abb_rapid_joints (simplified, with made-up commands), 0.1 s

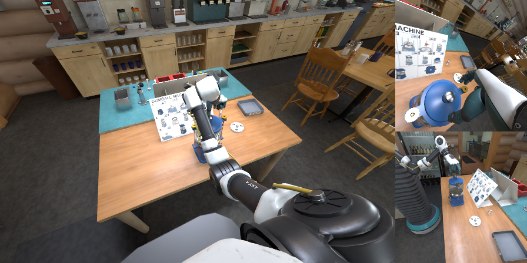R joints 34 5 90 -24 -99 42, 547 -344 349, 0 0 -100, 61 -80 0, 81, tips 15 -2 124, 24 92 126, 6 96 125, -10 40 66, -22 39 60. Torso joints 458. Base. Head -25 48. Camera 63 -38 838, 61 -28 -74, -42 -91 0
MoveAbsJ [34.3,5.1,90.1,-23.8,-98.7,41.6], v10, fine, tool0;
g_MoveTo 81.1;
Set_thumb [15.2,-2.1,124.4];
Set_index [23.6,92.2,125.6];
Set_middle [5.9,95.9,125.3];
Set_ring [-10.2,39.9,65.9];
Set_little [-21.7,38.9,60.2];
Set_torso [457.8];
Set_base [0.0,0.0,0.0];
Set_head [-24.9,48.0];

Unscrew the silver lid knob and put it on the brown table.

MoveAbsJ [37.7,1.8,81.4,-33.4,-101.4,55.7], v400, fine, tool0;
g_MoveTo 62.5;
Set_thumb [15.2,9.9,124.3];
Set_index [23.6,82.2,125.6];
Set_middle [5.9,83.9,125.3];
Set_ring [-10.2,39.9,65.8];
Set_little [-21.4,38.8,60.4];
Set_base [-0.1,0.2,0.0];
Set_head [-24.8,48.1];
